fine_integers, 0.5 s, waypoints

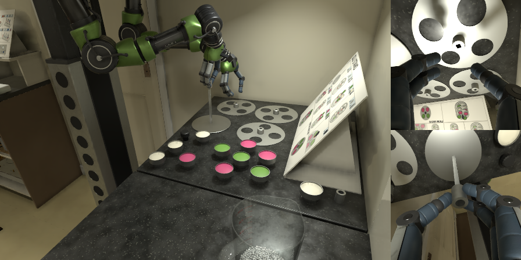R 390 110 1040, -21 -1 -98, -17 -98 4, 10, tips 0 -12 145, 12 17 146, -12 13 146. L 432 291 940, 29 -17 -94, 51 86 0, 42, tips 0 30 146, 12 -29 147, -12 -29 147. Base. Camera 771 -762 1353, -41 78 -48, 90 43 -7
39024,11011,103955,30861,-2678,-3264,963,0,-1153,14455,1151,1719,14635,-1152,1322,14561,43202,29141,93985,7399,27060,-1307,4205,0,3006,14559,1152,-2908,14662,-1151,-2909,14662,0,0,0

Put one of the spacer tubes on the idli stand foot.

39030,11008,102817,30808,-2682,-3253,0,0,36,13916,1152,230,14047,-1152,456,14227,43211,29153,93976,7401,27061,-1302,4180,0,2979,14577,1152,-2896,14668,-1151,-2897,14668,13,7,2
